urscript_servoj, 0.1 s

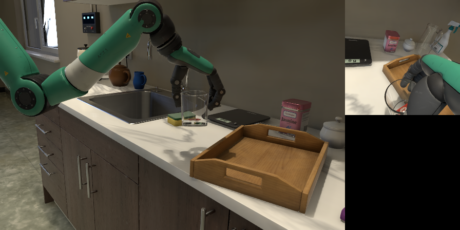R joints 49 30 100 17 -94 -1, 587 -432 320, 15 17 -97, 80 -60 1, 67, tips 22 14 153, 29 101 155, 5 102 155. Camera 31 -1006 505, 61 74 -27, 77 -63 2
servoj([0.8524, 0.5217, 1.7502, 0.3045, -1.6371, -0.0091])
rq_move(111)
set_thumb([0.022, 0.014, 0.153])
set_index([0.029, 0.101, 0.155])
set_middle([0.005, 0.102, 0.155])

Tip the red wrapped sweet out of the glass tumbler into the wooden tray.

servoj([0.8410, 0.6096, 1.6202, 0.1831, -1.5808, -0.1397])
rq_move(143)
set_thumb([0.024, 0.050, 0.147])
set_index([0.029, 0.079, 0.151])
set_middle([0.006, 0.089, 0.152])
